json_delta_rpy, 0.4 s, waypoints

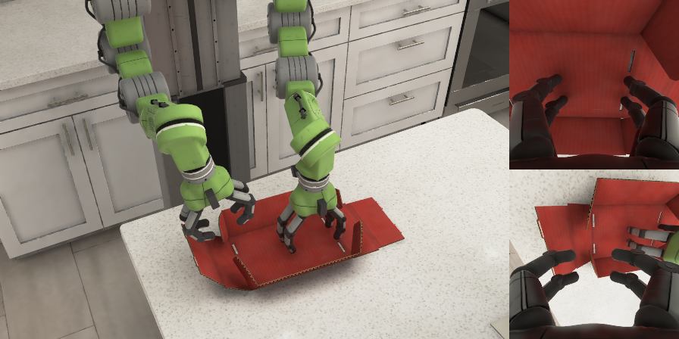R 485 -151 130, 2 24 -97, 6 97 24, 46, tips 18 -31 131, 18 31 131, -18 31 130, -18 -31 130. L 495 39 24, -1 0 -100, 6 100 0, 90, tips 19 51 147, 18 -55 148, -18 -51 147, -18 53 148. Base. Camera 1230 -398 923, -71 30 -64, 41 91 -3

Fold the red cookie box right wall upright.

{"right": {"position": {"x": 1.5, "y": 60.0, "z": 17.5}, "rotation": {"roll": -10.4, "pitch": 1.1, "yaw": 0.2}, "grip": 0.49, "thumb": {"thumb_x": 0.0, "thumb_y": -9.3, "thumb_z": 11.8}, "index": {"index_x": 0.0, "index_y": 10.4, "index_z": 12.8}, "middle": {"middle_x": 0.0, "middle_y": 10.4, "middle_z": 12.8}, "ring": {"ring_x": 0.0, "ring_y": -9.9, "ring_z": 12.9}}, "left": {"position": {"x": 4.1, "y": 23.6, "z": 71.7}, "grip": 0.60, "thumb": {"thumb_x": 0.0, "thumb_y": -11.1, "thumb_z": -5.5}, "index": {"index_x": 0.0, "index_y": 6.0, "index_z": -1.0}, "middle": {"middle_x": 0.0, "middle_y": 9.7, "middle_z": -4.0}, "ring": {"ring_x": 0.0, "ring_y": -5.8, "ring_z": -1.0}}, "base": {"forward": 0.1, "left": 0.2, "turn_left": 0.0}}
